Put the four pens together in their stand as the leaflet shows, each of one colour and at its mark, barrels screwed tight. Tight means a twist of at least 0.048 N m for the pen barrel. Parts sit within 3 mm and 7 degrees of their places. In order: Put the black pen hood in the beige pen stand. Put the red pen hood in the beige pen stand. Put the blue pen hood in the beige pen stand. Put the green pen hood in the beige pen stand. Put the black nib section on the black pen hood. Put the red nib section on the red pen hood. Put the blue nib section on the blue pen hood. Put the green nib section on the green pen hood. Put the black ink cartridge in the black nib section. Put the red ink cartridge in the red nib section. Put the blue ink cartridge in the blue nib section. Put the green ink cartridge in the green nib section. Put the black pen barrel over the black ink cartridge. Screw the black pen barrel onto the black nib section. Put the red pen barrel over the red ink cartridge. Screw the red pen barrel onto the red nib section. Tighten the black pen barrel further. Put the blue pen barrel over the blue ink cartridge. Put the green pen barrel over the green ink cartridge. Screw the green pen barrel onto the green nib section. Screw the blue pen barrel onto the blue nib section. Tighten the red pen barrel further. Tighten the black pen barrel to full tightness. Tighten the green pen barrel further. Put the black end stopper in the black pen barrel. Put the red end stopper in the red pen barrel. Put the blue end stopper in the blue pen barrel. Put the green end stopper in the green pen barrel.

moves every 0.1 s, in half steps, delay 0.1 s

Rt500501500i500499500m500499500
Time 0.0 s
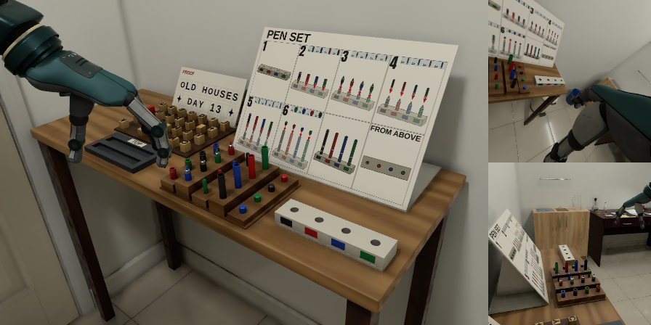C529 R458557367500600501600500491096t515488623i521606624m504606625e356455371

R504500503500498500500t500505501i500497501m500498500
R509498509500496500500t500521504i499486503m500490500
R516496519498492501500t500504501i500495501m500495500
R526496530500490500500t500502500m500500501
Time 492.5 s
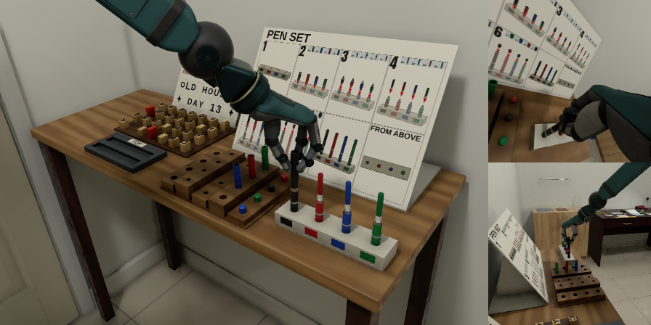C529 R516582400506600496597496523001t516538623i524552626m506556625e418477380

R502502523478470506500
R507502519482476513500
R516502514487486520500
R522502505497502521500t499510497i499496499m500494497
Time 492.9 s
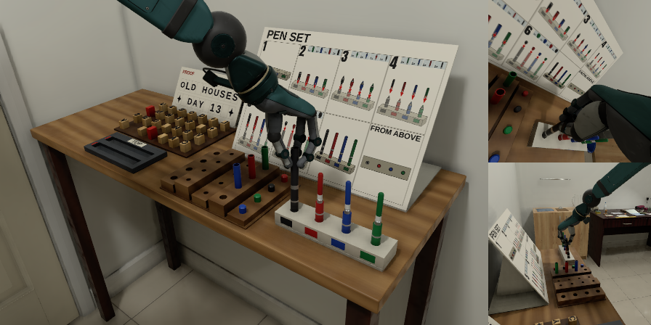C529 R517583404501599483591506541001t516538624i524552626m505556625e419479382

R524502495507518519500t499512496m500493497
R523502487511530514500m500494497
R520502481514534511500
R516502479515536508500t501514495
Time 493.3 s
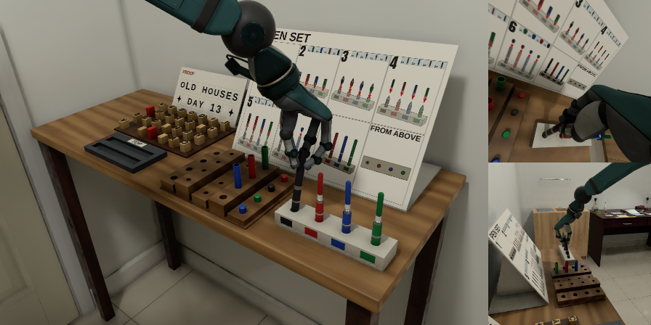C529 R521583403487598488594516530001t514536624i524550625m505555625e425484383

R512500479515538504500
R507500477516538501500
R500500473516536497500
R495500471517536494500
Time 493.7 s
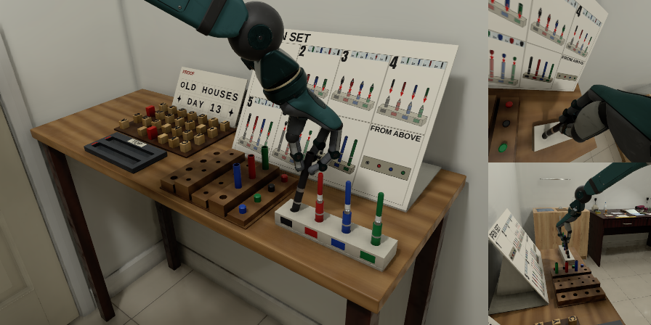C529 R522583399482598503598517507001t514537624i524550626m505556625e426485381

R489500472517534489500
R484500477513524485500
R479500488507508479500t503513496m500492496
R484500494502500481500
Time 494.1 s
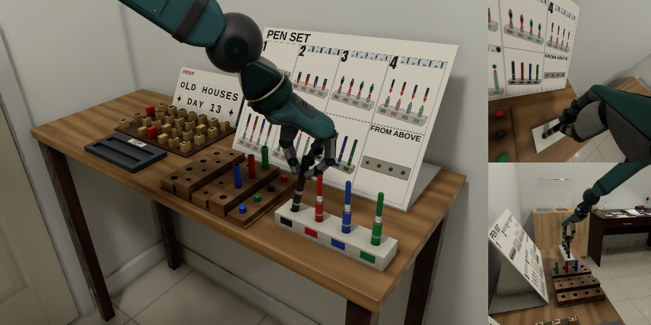C529 R520582396493599515599509490001t514537624i524551626m506556625e422481378

R491500495
hold
hold
hold
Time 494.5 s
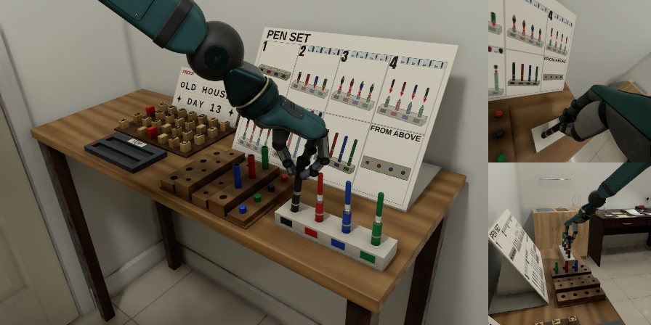C529 R518582395499599516600503491001t515538624i525551626m506556625e419478378

R496500506493488495500
R494498514486476489500
R490498520481470489500
R491500522480468490500
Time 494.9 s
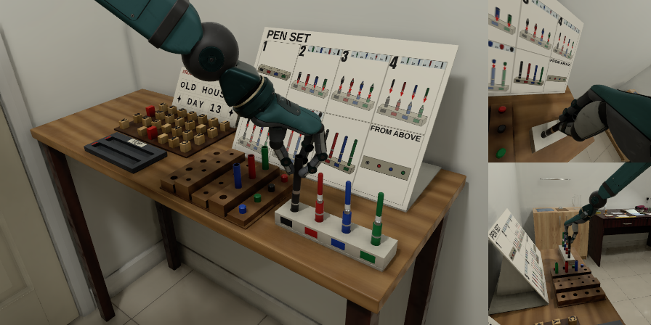C529 R517582397502600509600498502001t516538624i525552626m506556625e418477378

R495502522479468493500t501512496i498495498
R497502521479468497500t501508497i499497498m500494497
R498502523479470502500m500494498
R501500524478470506500i499497499
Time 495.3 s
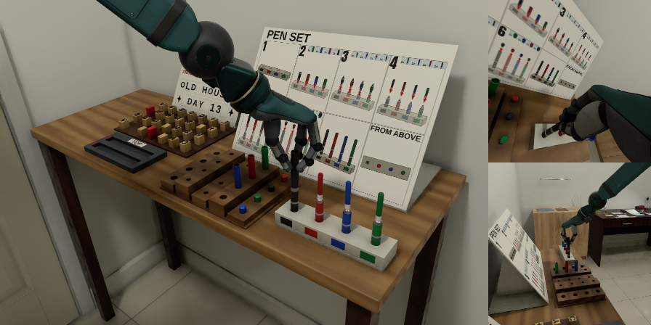C529 R516582401506600495597496525001t516538624i525552626m506556625e418477380

R504502522479470508500
R508504521481474511500
R516502510493492517500
R524500499502512523500
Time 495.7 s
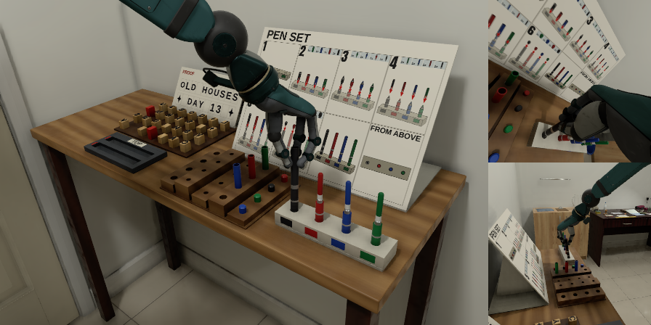C529 R518583404499598482590508543001t517537624i525552626m506555625e421480383

R526500490511526522500t499510497i498496499
R523500484514532515500t499512496
R517500481515536508500t500514495m500495497
R513502480516536506500
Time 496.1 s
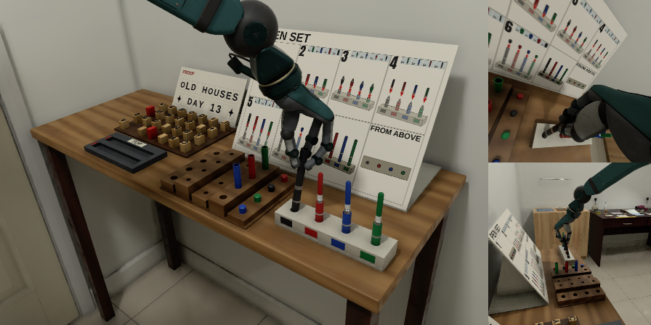C529 R521583402486598490595517528002t515536624i524551626m506555625e425484383

R507502477515536504500m500494497
R503502474516536501500m500493497
R498502474518536496500
R494502474518536491500
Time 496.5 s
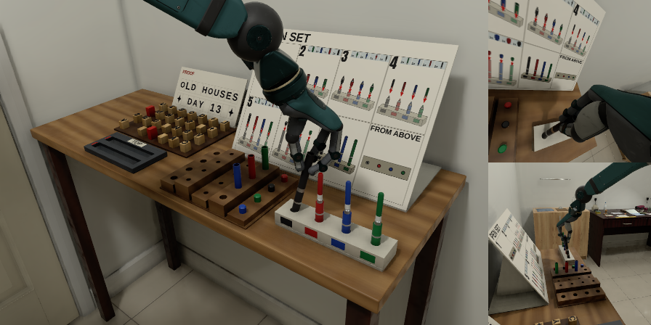C529 R522583399483598504598517505001t514537624i524551626m506557625e426485380

R485502474515530486500
R478502477513522480500
R478500491504502480500
R482500504491484482500t504512496i499496498m500492496
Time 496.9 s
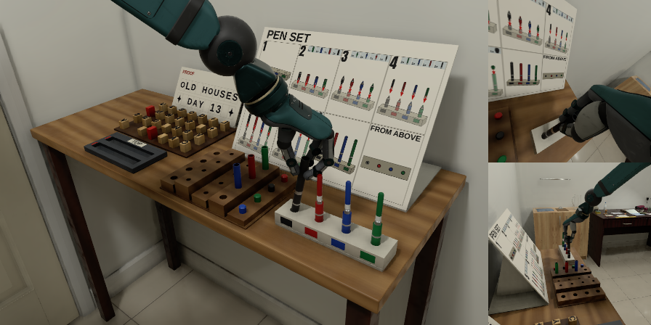C529 R519582396496599517599506489002t514537623i524551626m506557625e421480378

R489500514484474486500
R492498520481470489500
R493498521480470492500
R493498521480470492500
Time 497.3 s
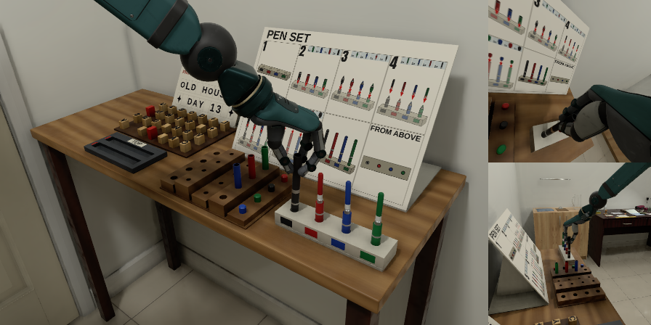C529 R517582398503600505600496508001t517538623i525552626m506556625e418477379

R495500522480470496500
R498502523479468502500
R501504524478468506500
R504502522479470508500
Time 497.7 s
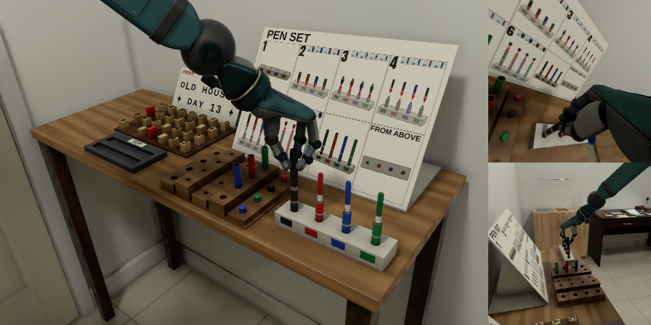C529 R516583402505599489594499533001t517538623i525552626m506556625e418478382

R511502517485480514500t499511496
R519502511492492520500t498507498i498496499m500495498
R523502502502508521500t498508498m500495498
R523500493509524518500t498510496i498495498
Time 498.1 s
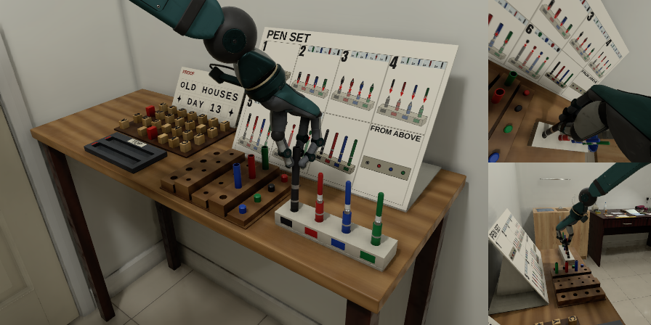C529 R518583404496598482590511541002t517537624i525552626m506555625e421481383

R521500483513532514500t499513495m500495498
R517502481514536511500t499515495
R512502479516536506500t499514495
R507502479515534504500
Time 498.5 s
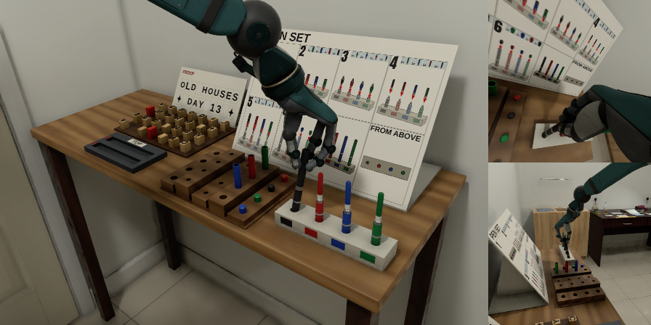C529 R521583401484598493596518522002t516536624i524551625m506555625e426485382

R504502485510524502500
R502502495504510500500
Ri499497499m499493496
hold
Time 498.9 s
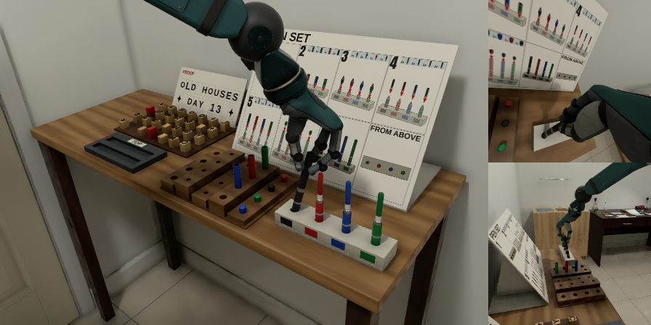C529 R522583399483598501598517510002t515537624i525551625m506556625e426485381

hold
R488500499499496489500
R476500501499492476500
R472500507497484475500
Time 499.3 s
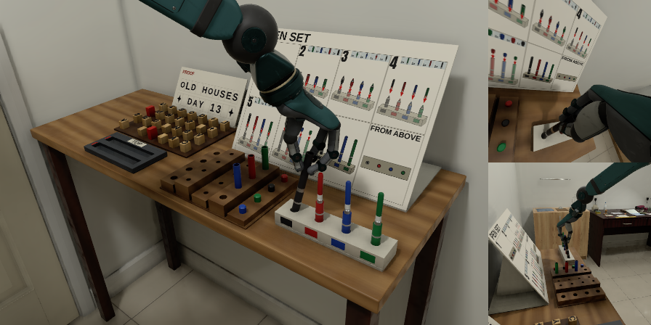C529 R521583399488599500599512512001t515538623i525552626m505556625e425484380

R479500512491480482500
R487500515488476488500t500507498i499497499m500494498
R492500515486474494500
R497502517485474501500
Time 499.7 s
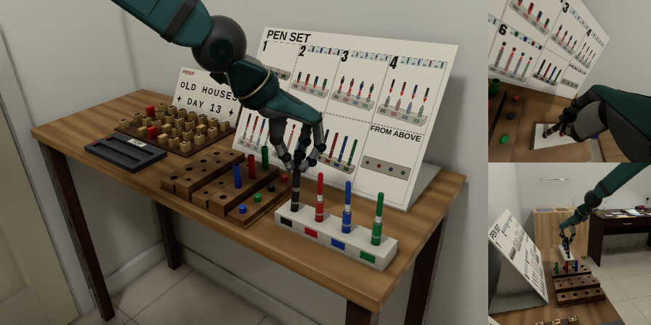C529 R517583401501600493597501526001t515538623i525552626m505556625e420479381

R504504518484474508500
R511506517485478514500
R512506516486482516500t500509497
R511506513492488511500t499511496i498496499
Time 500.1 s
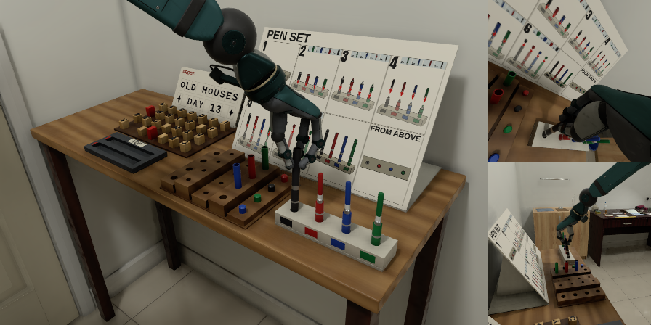C529 R518583404497598482590511542002t516536624i525551626m505554625e421481383

Rt500512496i497494497
Ri498494497
hold
hold
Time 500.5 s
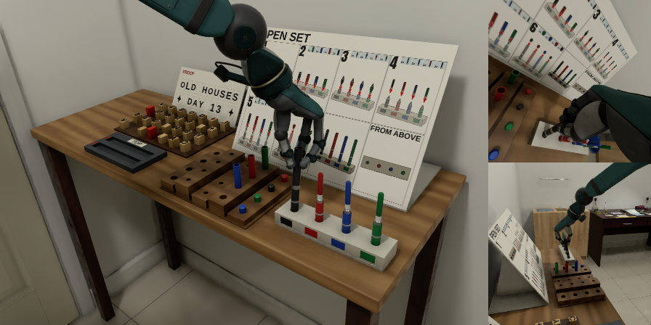C529 R519583404494598479588515545001t517536624i524550625m505553624e423483384

hold
hold
hold
R512502497505512506500
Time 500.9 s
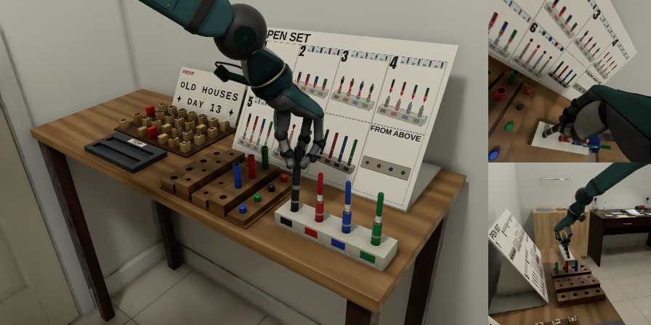C529 R519583405495598479588515545001t517535624i524550625m505553624e423483384

R518502491509524514500
R523502487512532512500
R519502484513532509500
R514502482512532507500
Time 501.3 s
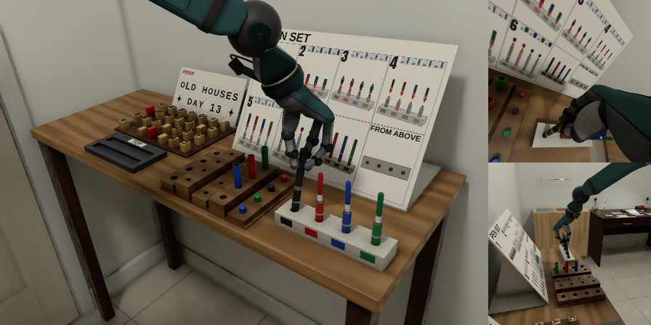C529 R521583403485598487593519531002t516535624i524549624m505553624e426486383

R512502483513534505500
R510502480514534502500
R507502479513534500500t503515495i499498499
R505504478514534497500
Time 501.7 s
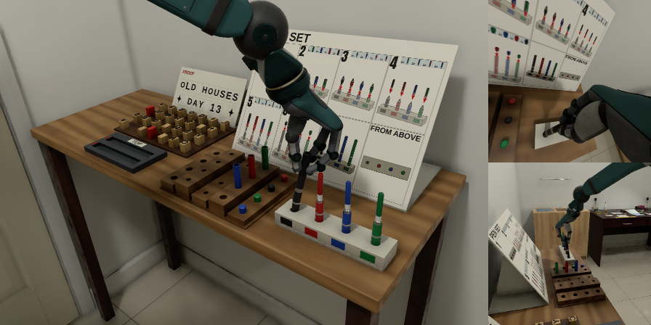C529 R522583400480598500597520511002t514534624i524548624m505553624e427487381

R501504475515532495500
R496502473514532493500
R493502472515530490500
R496504478510520493500i497493498m501499500
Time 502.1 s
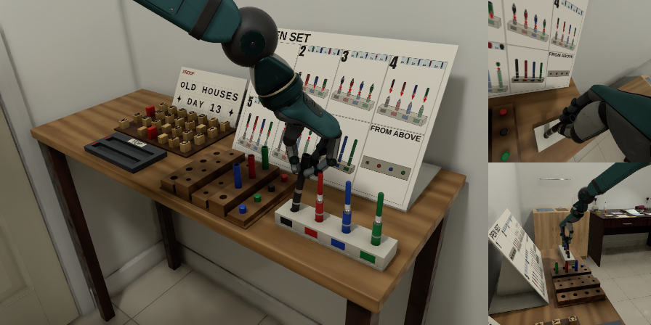C529 R521583397484598514598517491003t516534624i525552625m505551623e425484379

R500502482
Ri497491497m500499499
hold
R505502493
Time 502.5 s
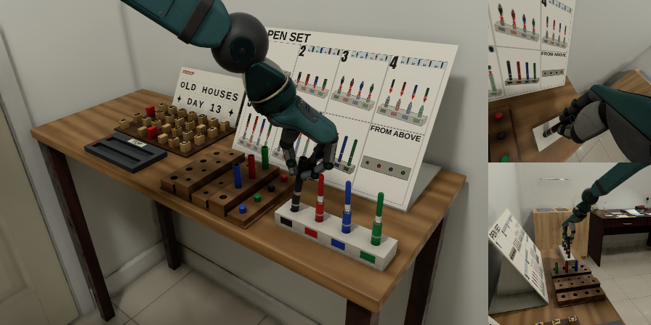C529 R520583396487598517598515486003t516533624i524552626m506550623e423482378

hold
hold
Rt503517495m500501500
hold
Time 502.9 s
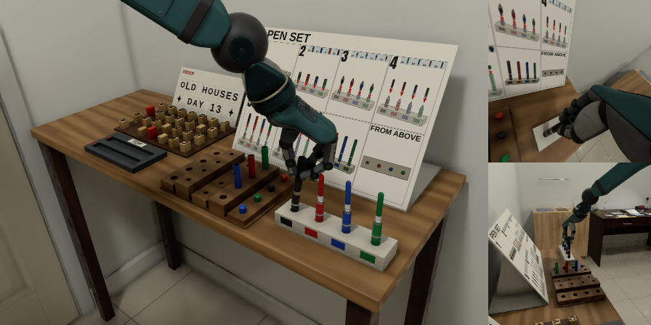C529 R520583396487598517598515486003t516532625i525551626m506550622e423482378

hold
hold
hold
hold
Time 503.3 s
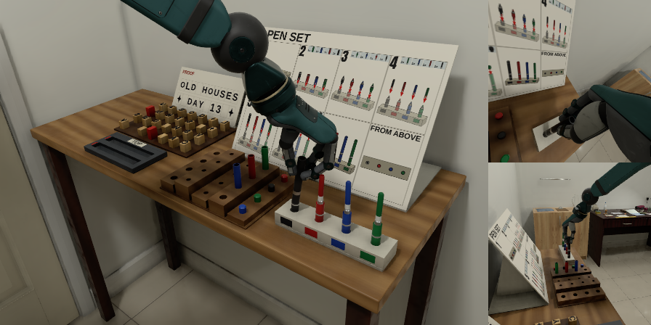C529 R520583396487598517598515486004t516532625i524551626m506551622e423482378

hold
hold
hold
hold
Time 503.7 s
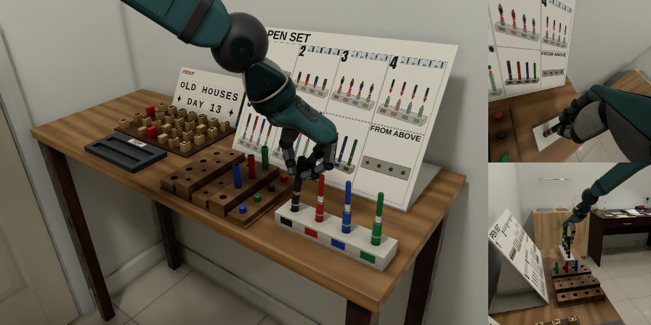C529 R520583396487598517598515486004t516532625i524551626m506551622e423482378

hold
hold
hold
hold
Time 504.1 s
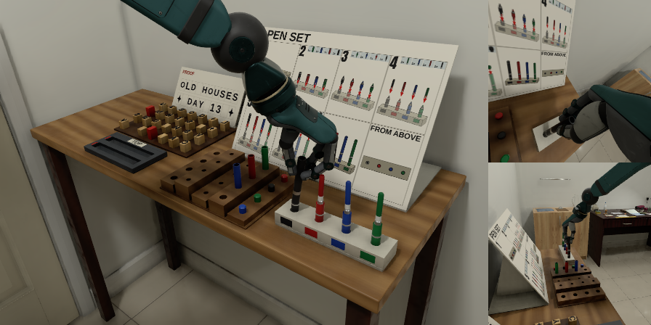C529 R520583396487598517598515486004t516532625i524551626m506551622e423482378

hold
hold
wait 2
R496500493501500488500
R488500495499496480500
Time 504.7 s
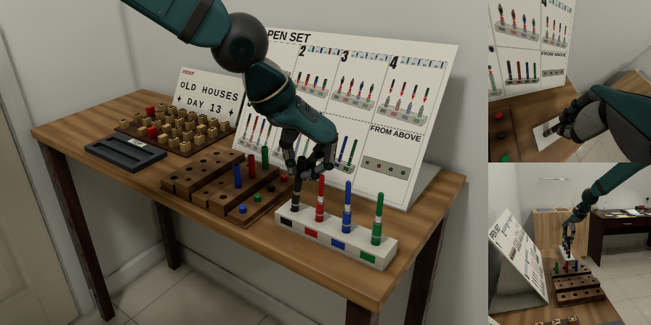C529 R520583396487598517598515486004t516532625i524551626m506551622e423482378

R486498498497492479500
R489500501494486483500
R491498509490482485500t504514496i496490496m500497499
R493498512488480490500
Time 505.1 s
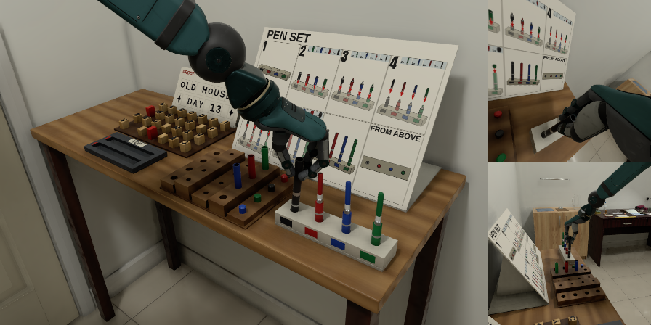C529 R518583395499599515600502492003t516535624i525553626m506553623e419478378

R495498513488480493500
R496500515487480495500
R494500516487480495500
R495500512487482495500
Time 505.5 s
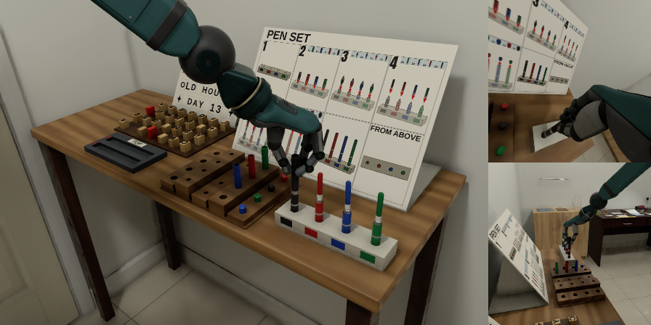C529 R517583398504600507600496506003t518535625i524554626m506552623e418477379

R496500506492488497500t501513495i498488495
hold
R501500502
hold
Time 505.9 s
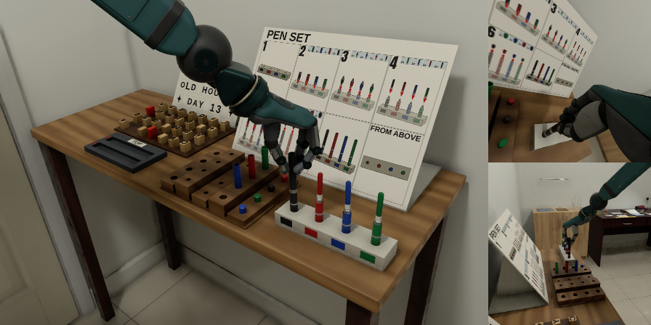C529 R516583399506600501599494516003t518535624i525553626m506552623e418477380

hold
hold
hold
R507500496501502506500
R517500494501506515500
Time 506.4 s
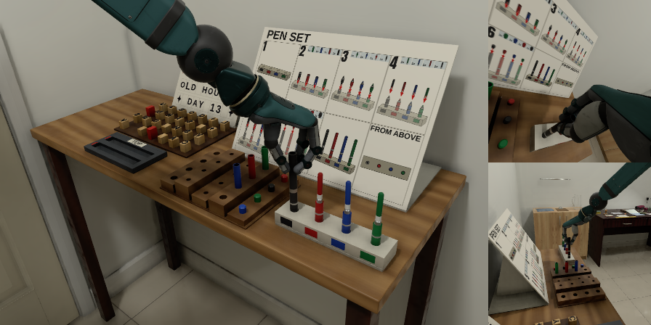C529 R517583399506600501599494516003t518535624i525553626m506552623e418477380

R520502495502508519500
R519502498502508519500
R518502496501508520500
R518504496501506520500
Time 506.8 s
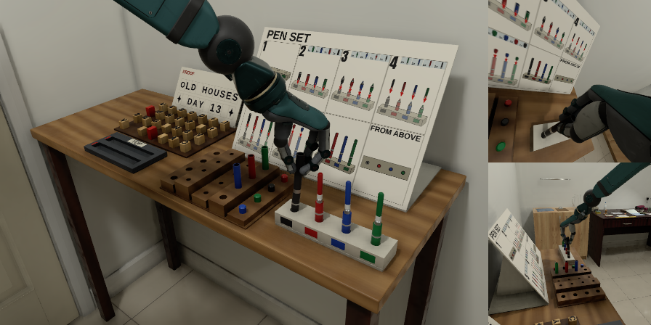C529 R520583399492600502599507510003t518535624i525553626m506552623e423482380

R512504497
R504502498500502504500
hold
Rt501514496m500499500
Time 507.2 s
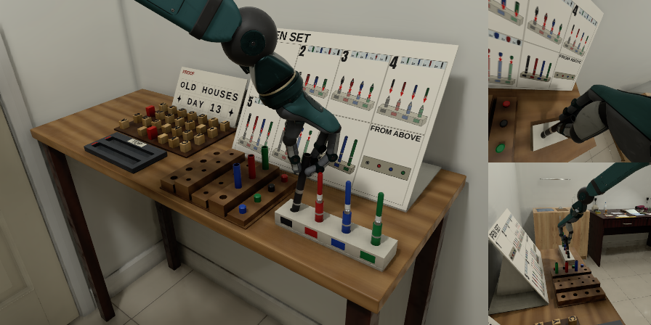C529 R521583398485599503599515508003t518534624i525553626m506551623e425484380

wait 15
Rt500513496i496489495
hold
hold
hold
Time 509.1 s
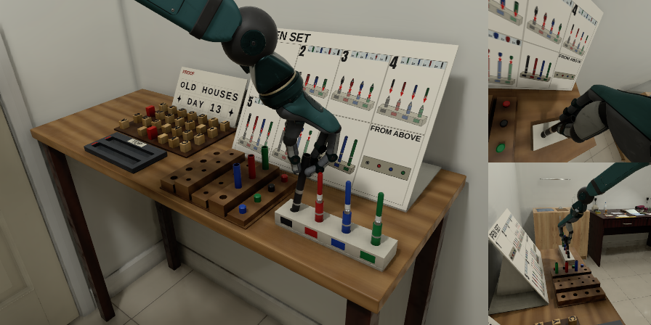C529 R521583398485599503599515508003t517534625i524552626m506551623e425484380

hold
hold
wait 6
R490498503498494487500
R478496506497486475500
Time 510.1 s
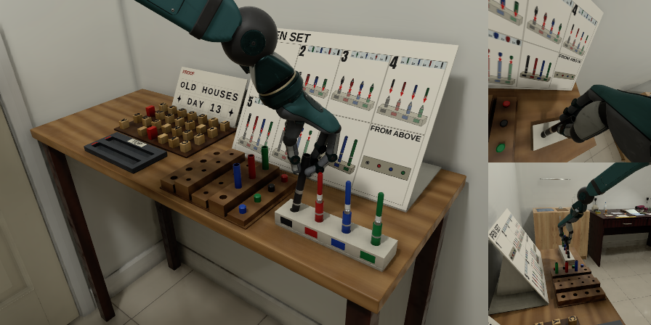C529 R521583398485599503599515508003t517534625i524552625m506551623e425484380

R474496510492478475500
R481496516487474482500
R492500520483472493500
R497502521482472500500
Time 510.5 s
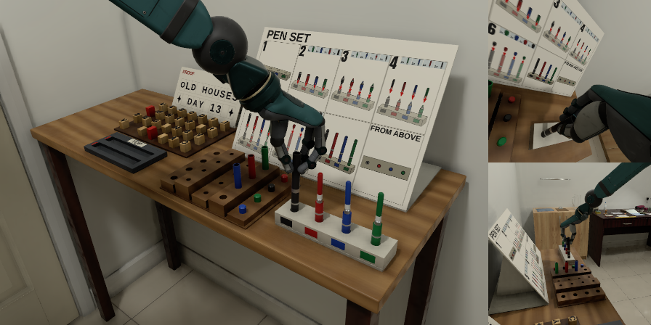C529 R518583400500600497598500521003t516534624i524552625m506552624e420478380

R504504518484476508500
R513504514487484515500
R517502503497502517500
R518502491508518516500
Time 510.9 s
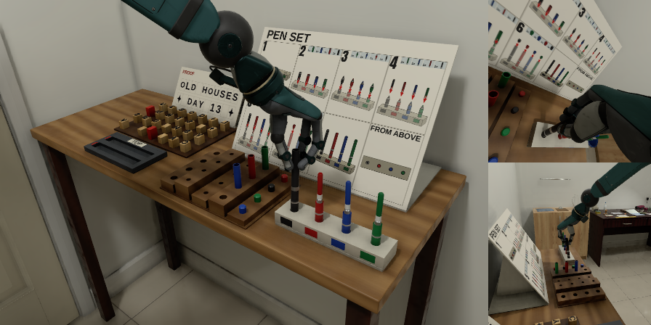C529 R519583403498599485593508537003t516534625i524552625m506552624e422481382

R517502485512530512500
R514502482515532508500
R507502479515534504500t503514496i498491497m500497499
R503502479514532502500
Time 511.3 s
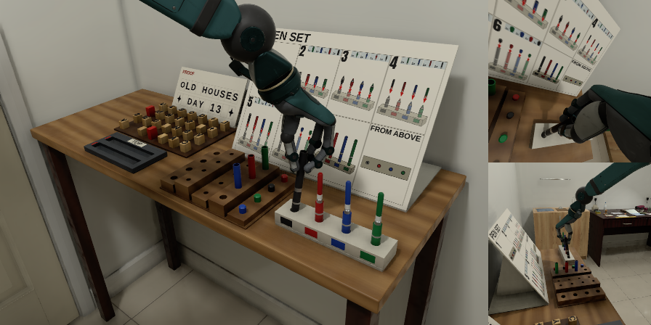C529 R521583400486599495597515519004t514533625i523551625m506553624e425484381

R502502486510520502500
hold
Rt505514496m500496498
hold
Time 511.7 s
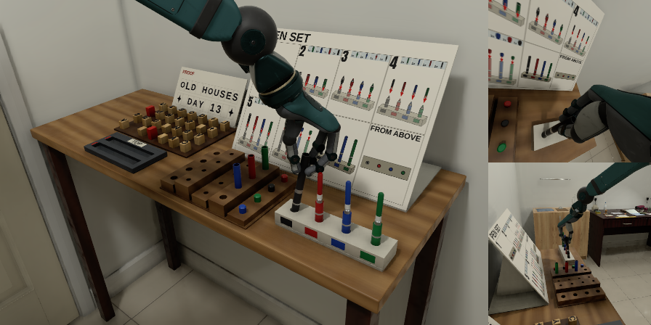C529 R521583399485599502599515508003t515533625i524551626m506552624e425484380

hold
hold
hold
hold
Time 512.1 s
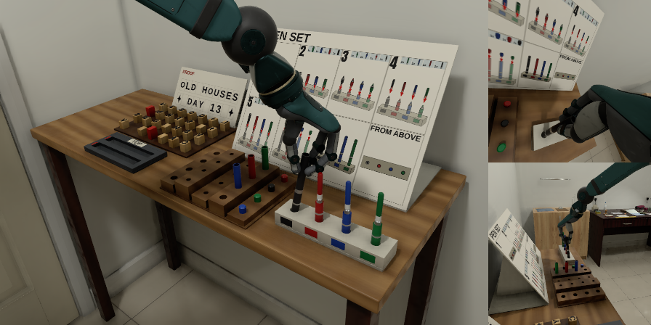C529 R521583399485599502599515508003t516533625i524551626m506552624e425484380

hold
hold
hold
hold
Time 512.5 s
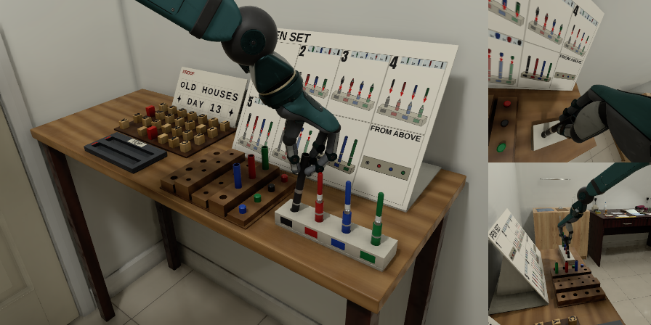C529 R521583398485599502599515508003t516533625i524551626m506552624e425484380

hold
hold
hold
hold
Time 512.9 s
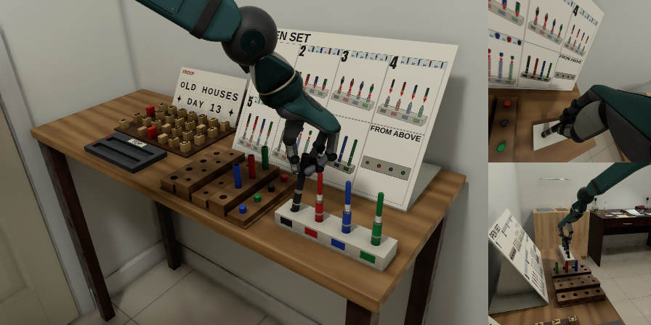C529 R521583398485599502599515508003t517533625i524551626m506551624e425484380

hold
hold
hold
hold
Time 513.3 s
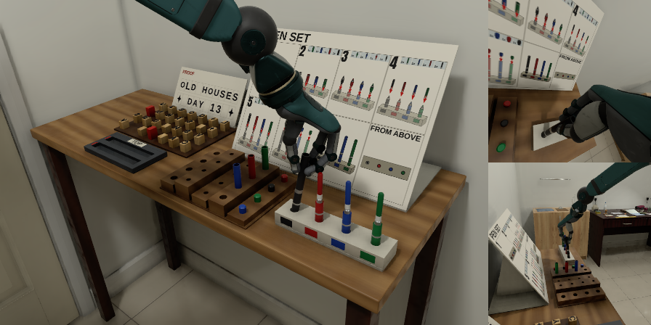C529 R521583398485599502599515508003t517533625i524551626m506551623e425484380

hold
hold
hold
hold
